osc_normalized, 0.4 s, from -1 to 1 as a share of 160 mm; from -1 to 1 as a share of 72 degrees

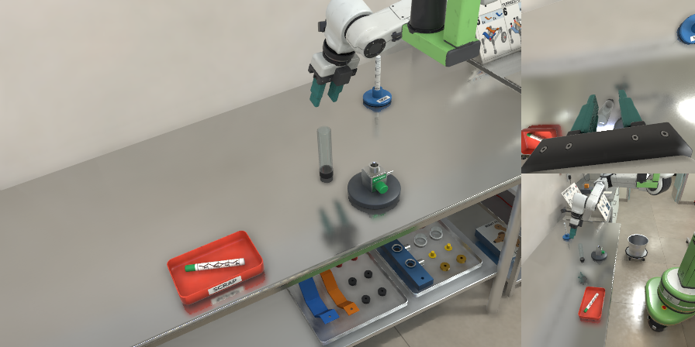R 833 150 182, 29 13 -95, 6 -99 -12, 38. Base. Camera -91 631 856, 73 -24 -65, -40 -91 -12

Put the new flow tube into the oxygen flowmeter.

[0.302, -0.492, 0.007, -0.029, 0.080, -0.217, 0.19, 0.000, 0.000, 0.000]
